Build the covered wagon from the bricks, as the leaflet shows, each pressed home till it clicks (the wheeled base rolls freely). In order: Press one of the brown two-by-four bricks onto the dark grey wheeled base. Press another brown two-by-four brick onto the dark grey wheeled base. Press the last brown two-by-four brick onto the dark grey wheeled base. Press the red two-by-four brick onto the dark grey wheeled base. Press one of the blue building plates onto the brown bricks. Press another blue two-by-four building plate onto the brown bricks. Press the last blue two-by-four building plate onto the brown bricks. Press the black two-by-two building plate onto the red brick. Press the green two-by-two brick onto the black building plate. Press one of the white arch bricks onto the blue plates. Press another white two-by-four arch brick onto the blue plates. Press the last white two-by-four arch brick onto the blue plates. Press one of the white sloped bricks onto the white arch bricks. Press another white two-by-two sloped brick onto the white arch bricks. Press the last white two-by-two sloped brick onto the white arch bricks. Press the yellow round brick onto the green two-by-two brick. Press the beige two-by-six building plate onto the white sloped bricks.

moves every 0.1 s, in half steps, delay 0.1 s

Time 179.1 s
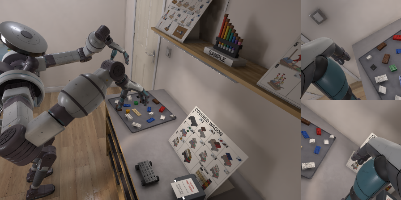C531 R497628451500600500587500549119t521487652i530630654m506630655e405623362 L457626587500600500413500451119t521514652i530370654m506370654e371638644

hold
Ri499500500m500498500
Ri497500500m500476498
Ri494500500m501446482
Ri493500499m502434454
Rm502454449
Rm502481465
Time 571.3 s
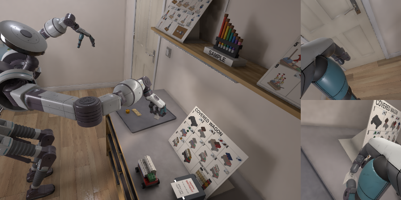C531 R537679497505600498587494451007t524539633i527578636m509555579e450620415 L366626675500600500423500437119t521514652i530370654m506370654e246629667

R457486407499524503500e468502435 Le500502500
R459486406498524501500e468502442
R461490406497524503500e466508442 Le504506500
R467484405499526503500e465506445
R470492400499526503500e463512445
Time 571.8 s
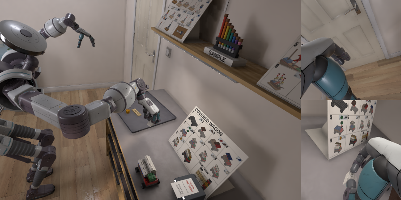C531 R526675472504600497574495433007t524539633i527578636m509555579e441621397 L366627675500600500423500437119t521514652i530370654m506370654e246629667

R475486398498524501500e461508446
R477492396498524501500e459512447
R482490398498524501500
R484496399499522503500
R491496399499520503500
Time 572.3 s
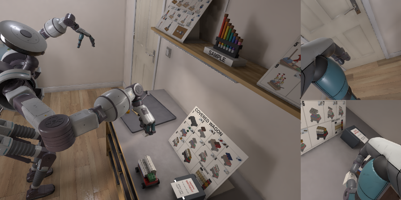C531 R520672445504600496557494418007t524539633i527578636m509555579e429624382 L366626674500600500423500437119t521514652i530370654m506370654e246629667

R494496398498520501500
R495496400498518501500
R493496405498516501500
R494500413498514501500
R496510425498510501500
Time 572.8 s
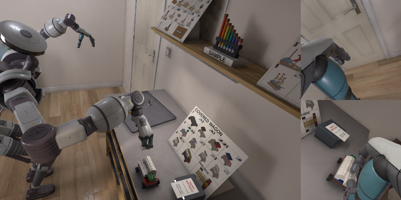C531 R518671419502600495543495410007t524539633i527578636m509555579e419630372 L366626675500600500423500437119t521514652i530370654m506370654e246629667

R498528448500508500500
R500540470
R500540487497502499500
R500534496
R499522498
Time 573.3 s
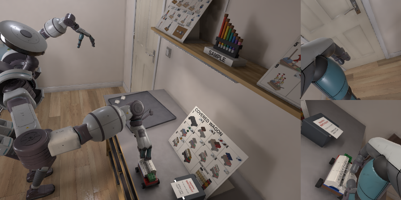C531 R517679408502600494539494408007t524539633i527578636m509555579e414633367 L366626675500600500423500437119t521514652i530370654m506370654e246629667

R500512500
R498504501
hold
R500500500
hold
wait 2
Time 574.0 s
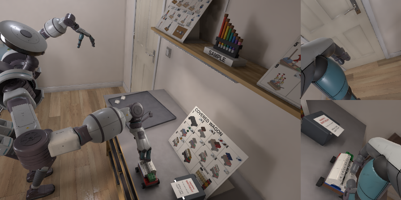C531 R517682408502600494539494408007t524539633i527578636m509555579e414633367 L366626675500600500423500437119t521514652i530370654m506370654e246629667

R503502501
R504504500502500499500
R504506500
R503506501
R503504503
R503502501
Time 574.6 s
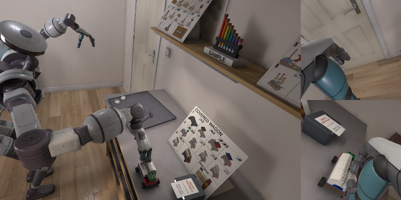C531 R518683409502600495539494408007t524539633i527578636m509555579e414633367 L366626675500600500423500437119t521514652i530370654m506370654e246629667

hold
hold
R500500500
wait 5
R501502502
R500504500
hold
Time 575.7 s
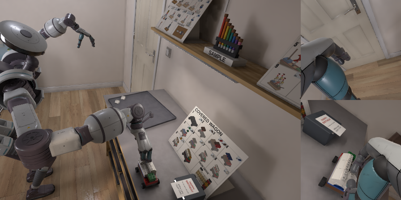C531 R519683409502600495539494408007t524539633i527578636m509555579e414633368 L366626675500600500423500437119t521514652i530370654m506370654e246629667

R499504498
R500504500
R498504501
R500500500
hold
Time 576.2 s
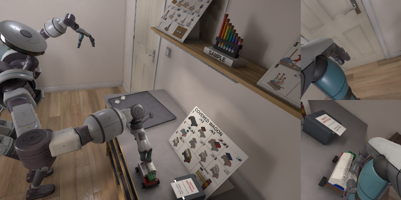C531 R519684409503600495539494408007t525539633i527578636m509555579e414633368 L366627675500600500423500437119t521514652i530370654m506370654e246629667

hold
hold
hold
hold
hold
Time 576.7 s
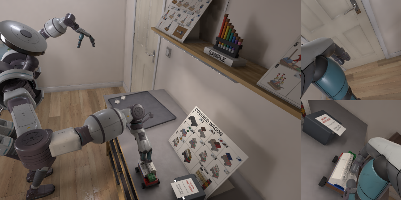C531 R519684409502600495539494408007t525539633i527578636m509555579e414633368 L366626675500600500423500437119t521514652i530370654m506370654e246629667

R500502500
R498508501
R498514501
R499518498
R499520498501500502500
R499518498
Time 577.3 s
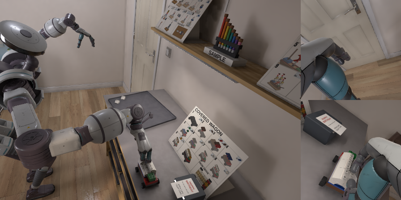C531 R518685409503600495539494408007t525539633i527578636m509555579e414634368 L366627675500600500423500437119t521514652i530370654m506370654e246629667

R499520498
R500522496
R500524496
R500526496
hold
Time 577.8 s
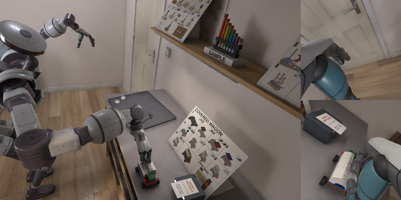C531 R518685409503600495539494408008t525539632i527578635m509555579e414634367 L366627675500600500423500437119t521514652i530370654m506370654e246629667

R501526497
R501528497
hold
R500528496
hold
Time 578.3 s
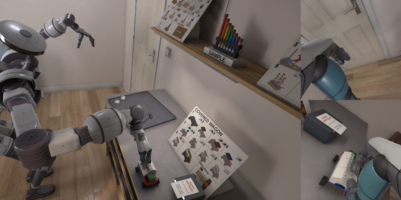C531 R518685409503600495539494408008t525539632i527578634m509555579e414634367 L366627675500600500423500437119t521514652i530370654m506370654e246629667

hold
hold
R503510497501500502500
R501514497
R499510498
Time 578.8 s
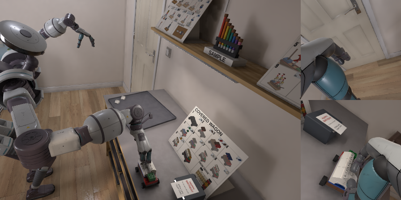C531 R518685409503600496539495408008t525539633i527578635m509555579e414634367 L366627675500600500423500437119t521514652i530370654m506370654e246629667

R497504499
R499500498
R499498498
hold
hold
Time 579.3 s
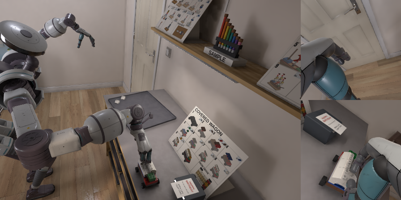C531 R518685409502600496539495408007t525539633i527578636m509555579e414634367 L366626675500600500423500437119t521514652i530370654m506370654e246629667

hold
Rm500501499
Rt500502499i500498499
Rt500499500i500501500m500499500
Rm500499501
Rt500499500
Rt500497500i500503500m500500504
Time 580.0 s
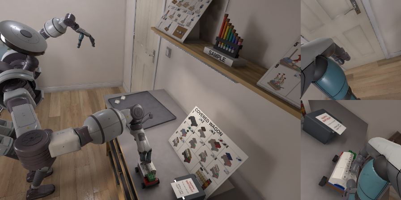C531 R518685409502600496539495408008t525538633i527578636m509555579e414634367 L366626675500600500423500437119t521514652i530370654m506370654e246629667

Ri499503500m500500507
Rm500500507
Rm500500507
Rm500500506
Ri500500499m500500505
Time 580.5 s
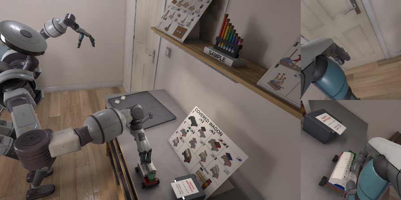C531 R518685409502600496539495408012t524535633i526581636m509555589e414634367 L366626675500600500423500437119t521514652i530370654m506370654e246629667

hold
hold
R500494500
R499486498
R500476500
R499466503
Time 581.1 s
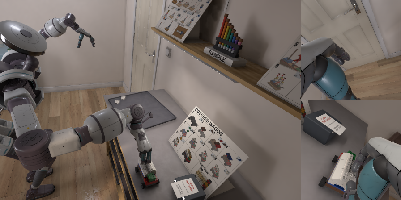C531 R518683409502600496539495408013t524535633i526581635m509555593e414634367 L366626675500600500423500437119t521514652i530370654m506370654e246629667

R501462519500498500500
R499466539500496500500
R499480562500494500500
R502494580500492500500
R499504596501490502500
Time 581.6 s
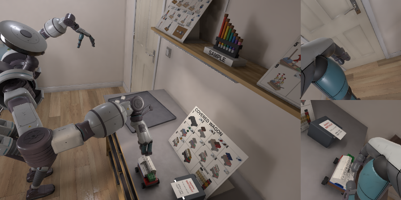C531 R518675416503600496541495409013t524535633i526581635m509555593e417632370 L366626675500600500423500437119t521514652i530370654m506370654e246629667

R496508604501488502500t500501500i500499500e544484539
R494506605500488500500t500502499m500500499e543482542
R492504605500486500500t500501500m499500500e544484544
R486506605501486502500t500501500i500499500e539488543
R480506603503486501500t500503499i501497499m500500498e537490542
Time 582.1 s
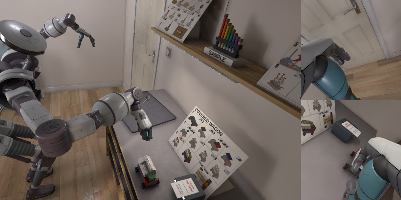C531 R517676443503600496551495414011t525537633i526580635m509555592e428628380 L366627675500600500423500437119t521514652i530370654m506370654e246629667

R473506601503484501500t500505498i501495498m501500496e532492540
R468506599501482502500t500499500i500500501m500500501e532492541
R465506600501482502500i499502501m500500503e533492543
R463508601503482501500e532492546
R462508599503482501500e532494546
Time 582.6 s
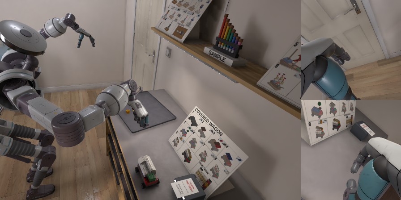C531 R509678471503600497563496423009t525538633i526579635m508554592e437626392 L366626675500600500423500437119t521514652i530370654m506370654e246629667

R459508598501482502500e531494550
R456510595501482502500e532492552
R452510596503482501500
R451510593503482501500
R451510593501482502500e528496560
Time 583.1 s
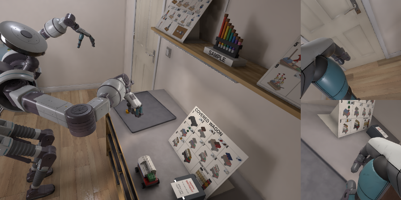C531 R498681497503600498575497434011t524536633i526580635m509555593e446624406 L366627675500600500423500437119t521514652i530370654m506370654e247630667

R450510591501482502500e527492561 Le497494499
R450510591503482501500e525494563
R451512593501482502500e525484568
R452508596501484502500e524466576
R449508593501484502500e520474578
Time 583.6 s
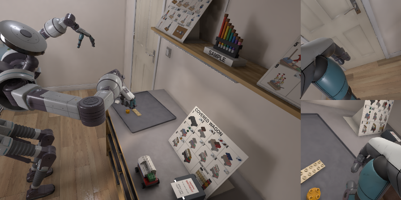C531 R485683522502600499585498448011t524536633i526580635m509555593e453622423 L366626674500600500423500437119t521514652i530370654m506370654e246629667

R448508591503484501500e516472579 Le500500500
R448510590503484501500e511464583
R450510589501486502500e510472586
R452506590501488502500e510490586
R453510588501488502500e508500585
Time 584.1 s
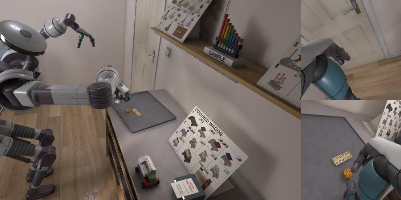C531 R471686547501600499592498460011t524536633i526580635m509555593e458614446 L366626674500600500423500437119t521514652i530370654m506370654e247629667

R458512582503488501500e506506579
R462520571501490502500e503512571
R473530553502494499500e502514557
R480544533502496499500e503524537
R491542516e502520518
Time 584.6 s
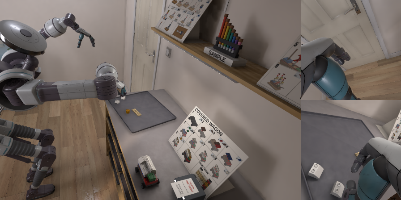C531 R460691567501600499595499469011t524536633i526580635m509555593e459615466 L366626675500600500423500437119t521514652i530370654m506370654e246629667

R498536505501498502500
R500524500
R497514499
R499504498
R500502500
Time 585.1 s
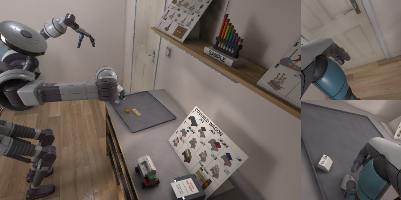C531 R459699569500600500595500470011t524536633i526580635m509555593e460620469 L366626674500600500423500437119t521514652i530370654m506370654e247630667

hold
R500500500
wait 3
R500502500
R497506499
R497508499
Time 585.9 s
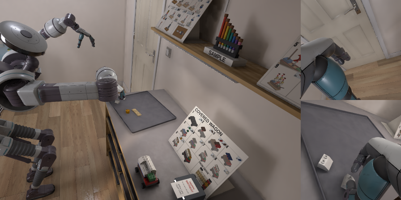C531 R459699569500600500595500470011t524536633i526580635m509555593e460620469 L366626675500600500423500437119t521514652i530370654m506370654e247630667

R497508499499498498500
R497506499
R498504501500500500500
R500504500
hold
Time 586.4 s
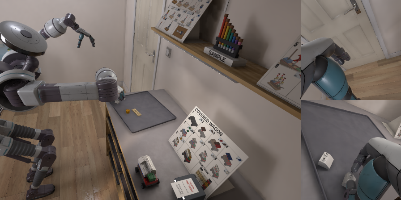C531 R458701569501600500596499471011t524536633i526580635m509555593e460621469 L366626675500600500423500437119t521514652i530370654m506370654e247630667

R498504501
R498504501
R500504500
R500504500
R500504500
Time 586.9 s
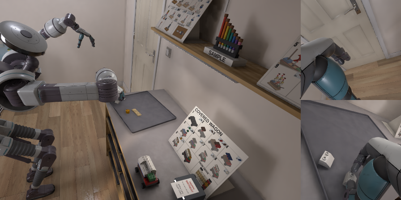C531 R458702569501600500596499471011t524536633i526580635m509555593e460622469 L366626675500600500423500437119t521514652i530370654m506370654e247630667

hold
R500502500
R501504502
hold
R500504500
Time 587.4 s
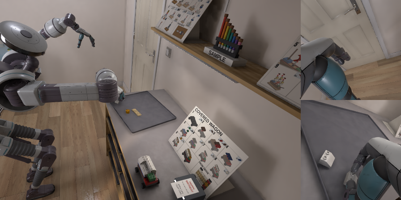C531 R458703569501600500596499471011t524536633i526580635m509555593e460622470 L366626675500600500423500437119t521514652i530370654m506370654e247630667

hold
R500500500i500500501
hold
hold
hold
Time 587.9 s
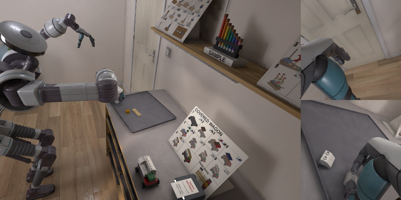C531 R458703569501600500596499471011t524536633i526579635m509555593e460622470 L366626675500600500423500437119t521514652i530370654m506370654e247630667

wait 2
Rt500501500
Rt500504500
Rt500505500
hold
Rt500499500
Rt500499499i500498499m500500499
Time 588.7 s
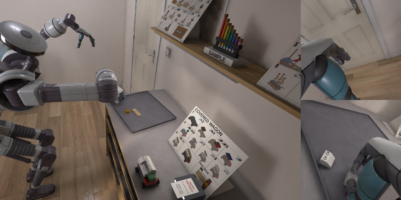C531 R458703569501600500596499471007t524540633i526580635m509555593e460622470 L366626675500600500423500437119t521514652i530370654m506370654e247630667

Rt500501499i500496499m500500496
hold
Rt500503499m500500496
Rt500504499i500496499m500500496
R500502500i501495498m500500496
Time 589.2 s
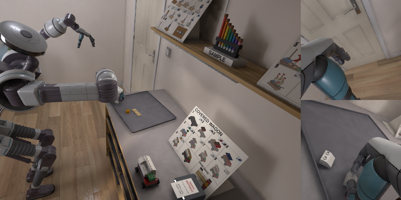C531 R458703569501600500596499471008t524539633i526578635m509555588e460622470 L366626675500600500423500437119t521514652i530370654m506370654e247630667

Rt501505498m500500496
Rm500500496
Rm500500496
Rm500500496
hold
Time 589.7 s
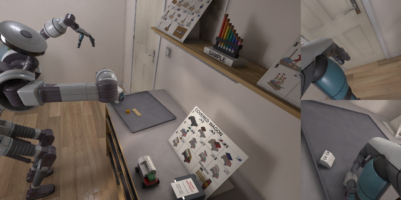C531 R458703569501600500596499471008t524539633i526578635m509555582e460622470 L366626675500600500423500437119t521514652i530370654m506370654e247630667

Rm500501498
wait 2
R500498500
R500496500
R500492500
R500490500
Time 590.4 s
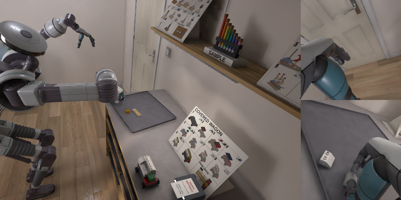C531 R458702569501600500596499471008t525539633i526578635m509556579e460622470 L366627675500600500423500437119t521514652i530370654m506370654e247630667

R500490500
R500492500
hold
hold
hold
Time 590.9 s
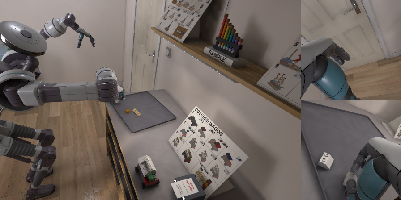C531 R458700569501600500596499471008t525539633i526578635m509556579e460621469 L366626675500600500423500437119t521514652i530370654m506370654e247630667

R500494500
R500488500
R498478501
R499468498
R504456492e496470489
R508450486500502500500e497464480
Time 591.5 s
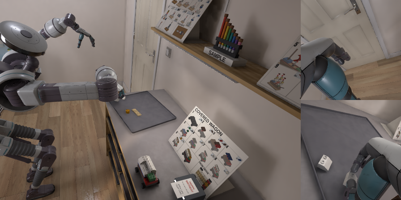C531 R458696569501600500596499471008t525539633i526578635m509556579e459619469 L366627675500600500423500437119t521514652i530370654m506370654e247630667

R517450470500504500500e491448469
R529456451500506500500e488444451
R540466430500508500500e491466429
R545478415500510500500e494492413
R550486409498512501500e492498409
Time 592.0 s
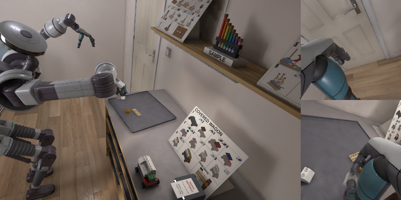C531 R464684559501600500594499467008t525539633i526578635m509556579e457608457 L366627675500600500423500437119t521514652i530370654m506370654e247629667

R550490411498512501500e489502412
R552490415500512500500e486504416
R552490415500512500500e483506419
R550488411500514500500e480506418
R549490407498514501500e479510425
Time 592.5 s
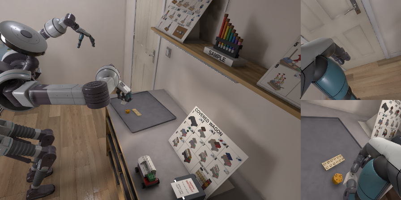C531 R478681535501600500590500457008t525539633i526578635m509556579e454609433 L366627675500600500423500437119t521514652i530370654m506370654e247630667

R550488409499516498500e477508425
R548492410499516498500e476512430
R547490412499516498500e474508435
R549494412498516501500e475512439
R549492412498516501500e474514441
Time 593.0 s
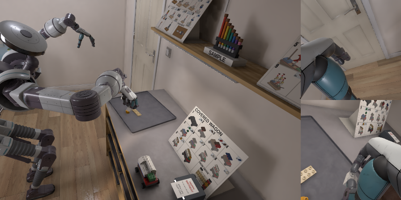C531 R490678511501600500583499444008t525539633i526578635m509556579e447611413 L366626675500600500423500437119t521514652i530370654m506370654e247629667

R549488412499516498500
R546492411499516498500
R548486410499516498500
R543490408497518499500
R540492406499518498500
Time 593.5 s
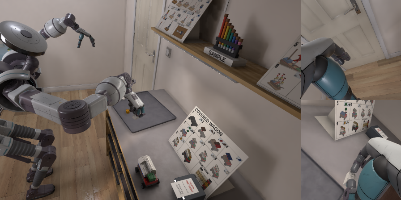C531 R503675487501600500574499433008t525539633i526578635m509556579e440616398 L366626675500600500423500437119t521514652i530370654m506370654e247630667

R538494405499516498500e470516453
R536494406500516500500e470510458 Le500500500
R531494405500516500500e471510462
R527494405497516499500e471516462
R522492404497514499500e469516462
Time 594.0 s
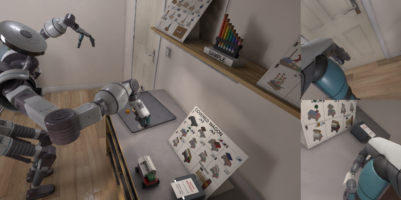C531 R513674461501600500562500422008t525539633i526578635m509556579e432621386 L366627674500600500423500437119t521514652i530370654m506370654e247629667

R519494401499514498500e467518461
R515492401499514498500e464520460
R512492400499514498500e465518462
R510498398500512500500e463520463
R508500399500512500500e463524464
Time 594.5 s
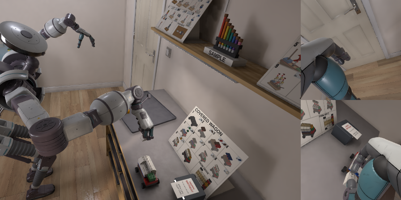C531 R518672435501600500551499414008t525539633i526578635m509556579e423625376 L366627675500600500423500437119t521514652i530370654m506370654e247630667

R508500399497512499500e465526468
R508500401497510499500e466522470
R506504412498508501500e469518475
R503510427499506498500
R503526450499504498500
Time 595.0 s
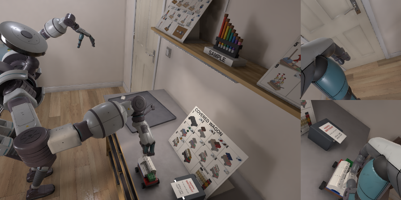C531 R520672408501600499543499410008t525539633i526578635m509556579e414631367 L366626675500600500423500437119t521514652i530370654m506370654e247630667

R504538471t500504499i500497499
R502538489t500502499i500498499m500500501
R499532496m500499503
R498520501
R501512502m500499503
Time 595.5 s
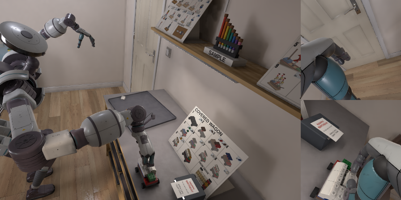C531 R521680401501600499542499409008t524539633i526578635m509555580e411634365 L366627675500600500423500437119t521514652i530370654m506370654e247630667

R501506502
hold
hold
hold
R500500500500502500500
R503502501
